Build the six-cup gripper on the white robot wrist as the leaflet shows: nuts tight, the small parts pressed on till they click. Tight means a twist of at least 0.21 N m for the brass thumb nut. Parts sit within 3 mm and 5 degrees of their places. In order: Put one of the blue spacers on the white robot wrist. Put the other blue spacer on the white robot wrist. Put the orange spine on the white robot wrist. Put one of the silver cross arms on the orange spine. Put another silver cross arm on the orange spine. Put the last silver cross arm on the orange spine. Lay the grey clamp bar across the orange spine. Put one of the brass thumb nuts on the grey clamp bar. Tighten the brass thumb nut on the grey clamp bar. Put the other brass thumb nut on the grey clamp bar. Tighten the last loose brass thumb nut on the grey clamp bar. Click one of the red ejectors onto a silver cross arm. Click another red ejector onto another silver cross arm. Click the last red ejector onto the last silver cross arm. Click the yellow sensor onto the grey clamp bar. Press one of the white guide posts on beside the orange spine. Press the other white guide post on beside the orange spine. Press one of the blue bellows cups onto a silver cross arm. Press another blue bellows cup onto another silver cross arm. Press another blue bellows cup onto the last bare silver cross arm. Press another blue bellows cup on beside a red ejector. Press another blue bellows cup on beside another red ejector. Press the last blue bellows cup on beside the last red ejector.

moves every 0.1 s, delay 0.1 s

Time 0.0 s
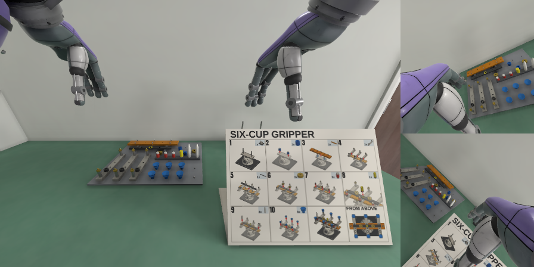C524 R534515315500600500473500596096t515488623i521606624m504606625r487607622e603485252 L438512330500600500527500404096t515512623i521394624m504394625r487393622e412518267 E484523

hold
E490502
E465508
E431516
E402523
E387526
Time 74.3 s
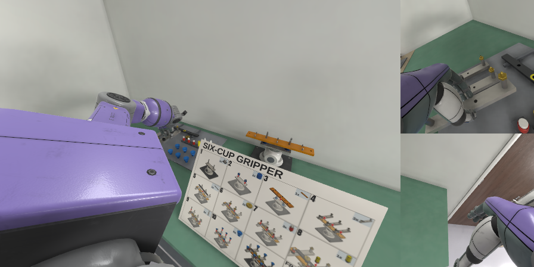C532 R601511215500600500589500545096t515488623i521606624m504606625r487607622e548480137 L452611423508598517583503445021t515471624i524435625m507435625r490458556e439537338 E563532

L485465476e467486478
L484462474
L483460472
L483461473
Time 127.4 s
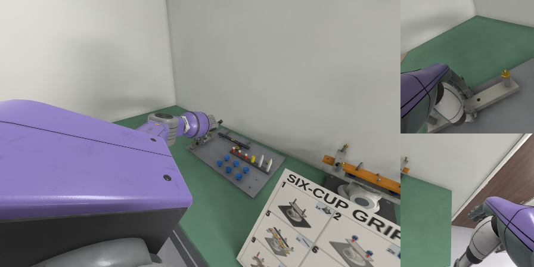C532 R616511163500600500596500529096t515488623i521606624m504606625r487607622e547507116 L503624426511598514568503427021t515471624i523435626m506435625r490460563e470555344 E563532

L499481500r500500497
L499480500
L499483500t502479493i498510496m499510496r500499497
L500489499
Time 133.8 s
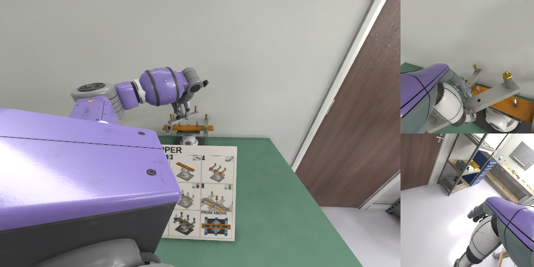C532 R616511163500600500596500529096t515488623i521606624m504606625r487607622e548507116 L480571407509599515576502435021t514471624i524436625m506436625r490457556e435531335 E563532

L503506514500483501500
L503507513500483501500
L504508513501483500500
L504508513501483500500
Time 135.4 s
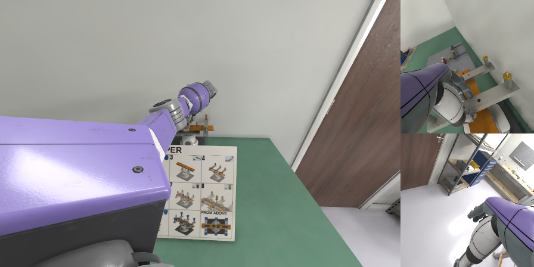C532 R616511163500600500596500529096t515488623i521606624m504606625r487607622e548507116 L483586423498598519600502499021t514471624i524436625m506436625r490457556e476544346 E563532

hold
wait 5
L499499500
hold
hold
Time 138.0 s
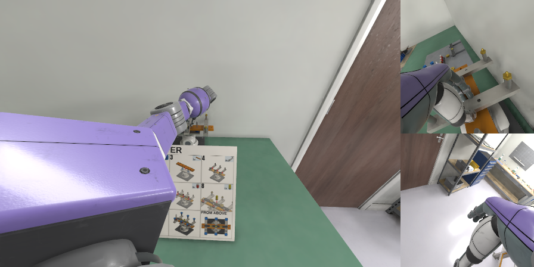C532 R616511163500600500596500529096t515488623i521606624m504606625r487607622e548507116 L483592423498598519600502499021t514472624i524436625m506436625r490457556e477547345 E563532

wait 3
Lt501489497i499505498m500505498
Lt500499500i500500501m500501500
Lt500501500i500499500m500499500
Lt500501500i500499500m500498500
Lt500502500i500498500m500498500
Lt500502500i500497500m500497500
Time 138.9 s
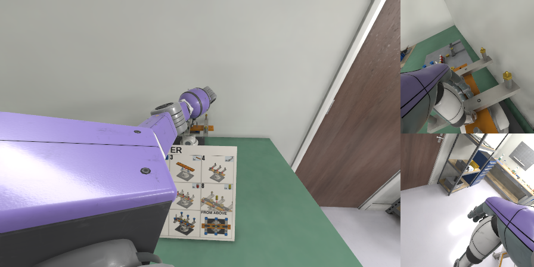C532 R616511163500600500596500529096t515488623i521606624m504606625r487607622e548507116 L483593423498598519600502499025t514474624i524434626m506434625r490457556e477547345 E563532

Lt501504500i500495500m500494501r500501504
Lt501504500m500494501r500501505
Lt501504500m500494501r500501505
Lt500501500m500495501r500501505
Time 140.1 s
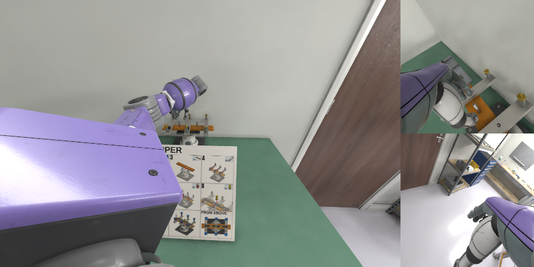C532 R616511163500600500596500529096t515488623i521606624m504606625r487607622e548507116 L470579422498599517595507469034t515477624i524429626m506429626r490460566e454540343 E563532

L470494498497519502500
L469495498497520502500
L470496498497520502500e464481482
L470497499498520502500
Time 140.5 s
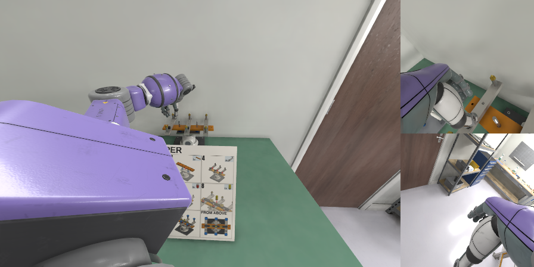C532 R616511163500600500596500529096t515488623i521606624m504606625r487607622e548507116 L459577421498599514584509446033t515477624i524429626m506429626r490460566e441533339 E563532

L470498498498519502500
L469497497498519502500
L470497497497519501500
L469497497497520501500
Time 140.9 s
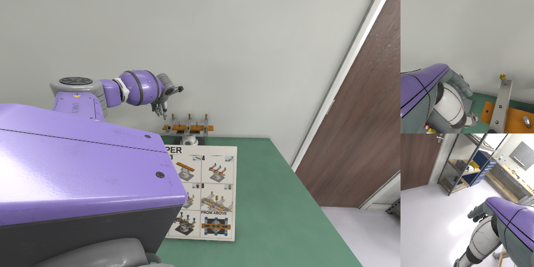C532 R616511163500600500596500529096t515488623i521606624m504606625r487607622e547507116 L446576420498599511565509425033t515477624i524429626m506429626r490460566e429526331 E563532

L471498498498520501500
L471499498498520501500
L470501498498520501500
L468502498498520501500
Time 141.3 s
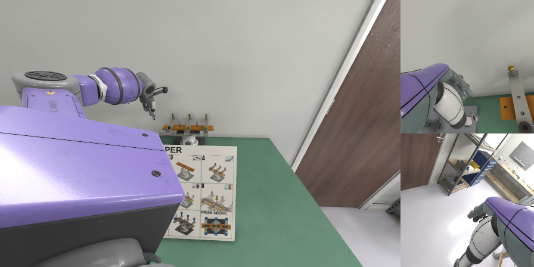C532 R616511163500600500596500529096t515488623i521606624m504606625r487607622e548507116 L434575419499600507541507409033t515477624i524429626m506429626r490460566e420522323 E563532

L468505498498520501500
L469509498498519501500
L470516498498519501500
L472523498498518501500
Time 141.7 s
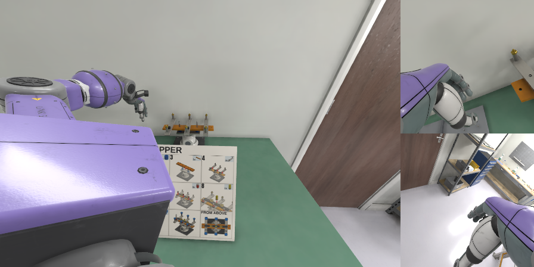C532 R616511163500600500596500529096t515488623i521606624m504606625r487607622e548507116 L421578418500600505514504401033t515477624i524429626m506429626r490460566e415524318 E563532

L477529498499515501500
L485532499499510501500
L493529500499506501500
L498524501
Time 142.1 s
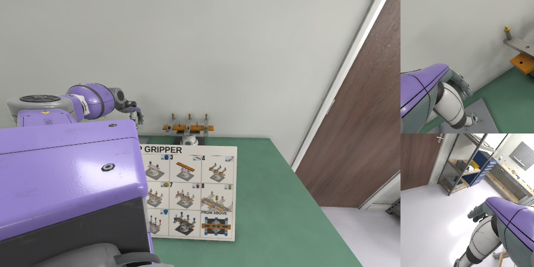C532 R616511163500600500596500529096t515488623i521606624m504606625r487607622e548507116 L413591418500600503495503400033t515477624i524429626m506429626r490460566e415533319 E563532

L500515500
L500507500
hold
hold
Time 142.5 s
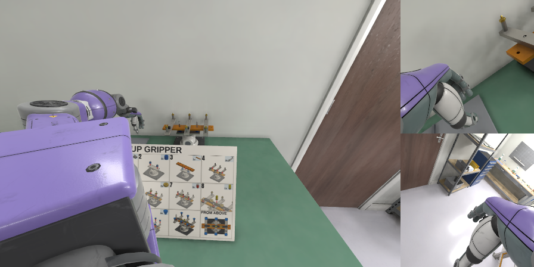C532 R616511163500600500596500529096t515488623i521606624m504606625r487607622e548507116 L413596418500600502494502400033t515477624i524429626m506429626r490460566e416537320 E563532

B499500500
B494504500
B484510501
B472517501
L496501500500500499500 B461522501
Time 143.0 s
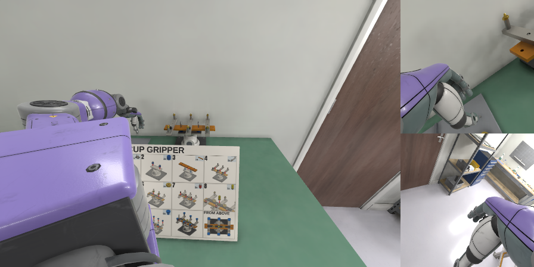C532 R616512163499600500596501529096t515488623i521606624m504606625r487607622e548507116 L412595418499600502494502400033t515477624i524429626m506429626r490460566e416536320 E563532

L496501500 B453527501
B446531502
B443533502
B443533502
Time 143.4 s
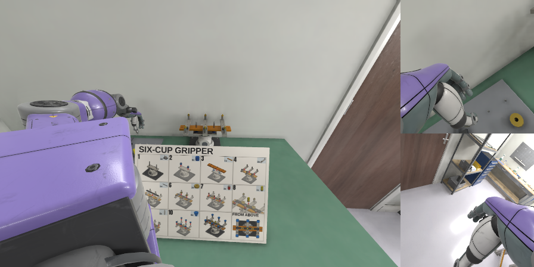C532 R616511163500600500596500529096t515488623i521606624m504606625r487607622e551507116 L413596418500600502494502400033t515477624i524429626m506429626r490460566e419537320 E563532

B445532501
B451528501
B458524501
B469518501
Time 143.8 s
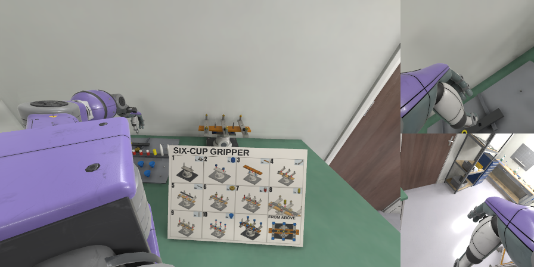C532 R616511163500600500596500529096t515488623i521606624m504606625r487607622e550507116 L413596418500600502494502400033t515477624i524429626m506429626r490460566e419537320 E563532

B480512501
B491505501
hold
hold
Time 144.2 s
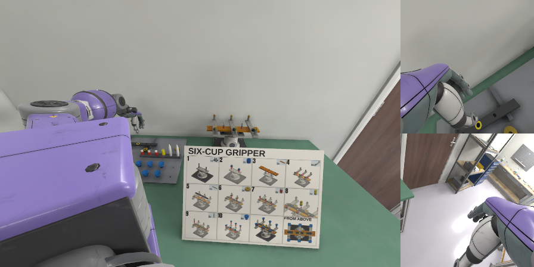C532 R616511163500600500596500529096t515488623i521606624m504606625r487607622e548507116 L413596418500600502494502400033t515477624i524429626m506429626r490460566e416537320 E563532

hold
hold
hold
hold
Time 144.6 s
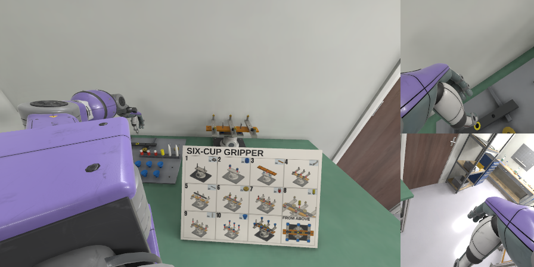C532 R616511163500600500596500529096t515488623i521606624m504606625r487607622e548507116 L413596418500600502494502400033t515477624i524429626m506429626r490460566e416537320 E563532

hold
L499511501
L497523501
L497531501
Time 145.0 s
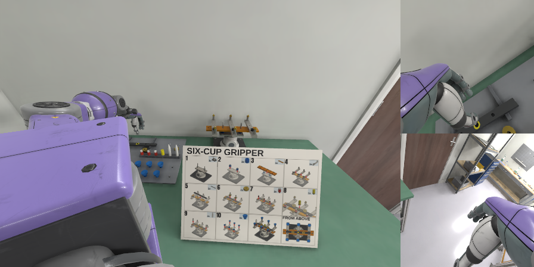C532 R616511163500600500596500529096t515488623i521606624m504606625r487607622e547507116 L412599418500600502494502400033t515477624i524429626m506429626r490460566e416537320 E563532

L497531501500499500500
L498526501
L497518500
L498510500
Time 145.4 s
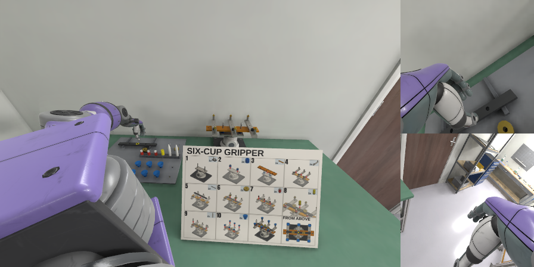C532 R616511163500600500596500529096t515488623i521606624m504606625r487607622e547507116 L411610418500600502495502400033t515477624i524429626m506429626r490460566e418543322 E563532

hold
hold
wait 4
L501501500
hold
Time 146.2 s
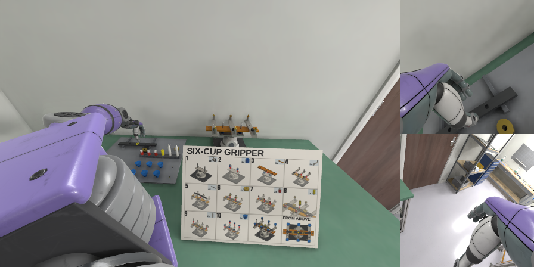C532 R616511163500600500596500529096t515488623i521606624m504606625r487607622e548507116 L411612418500600502495502400033t515477624i524429626m506429626r490460566e419545323 E563532

L500500500
hold
L500501500
L499507499
L499512499
L499516500
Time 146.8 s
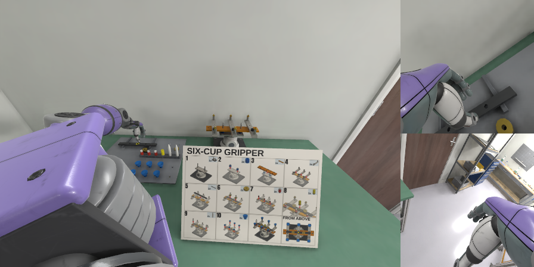C532 R616511163500600500596500529096t515488623i521606624m504606625r487607622e548507116 L411613418500600502495502400033t515477624i524429626m506429626r490460566e419545323 E563532

L500517500
L500516500
L499514499
L499511500
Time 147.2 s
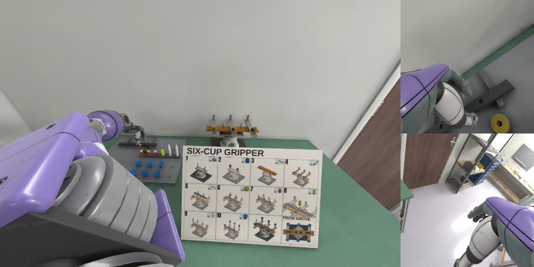C532 R616511163500600500596500529096t515488623i521606624m504606625r487607622e548507116 L411620418500600502495502400033t515477624i524429626m506429626r490460566e421550324 E563532

L500508500
L501504501
L500502500
hold
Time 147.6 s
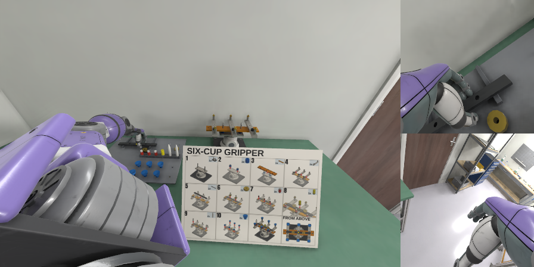C532 R616511163500600500596500529096t515488623i521606624m504606625r487607622e548507116 L411623418500600502495502400033t515477624i524429626m506429626r490460566e423552325 E563532

hold
Lt500496500i500506500m500506500
hold
Lt500496500i500506500m500506500
L500500499t500496500i500506500m500506500
